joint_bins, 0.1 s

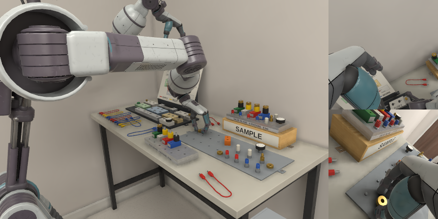R joints 101 2 -119 65 -105 93 -35, 776 11 877, 1 -3 -100, 20 -98 3, 26, tips 21 35 154, 34 82 155, 9 82 155. L joints 91 35 -45 102 52 -105 45, 751 159 1326, 0 0 -100, -100 0 0, 119, tips 22 14 152, 30 -130 154, 6 -130 154. Torso joints 534. Camera -125 -869 1372, 58 76 -29, 78 -62 -7

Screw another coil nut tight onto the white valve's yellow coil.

128 128 128 128 128 128 128 37 128 131 128 128 126 128 128 125 128 128 128 128 128 128 128 128 255 128 128 128 128 128 128 128 128 128 128
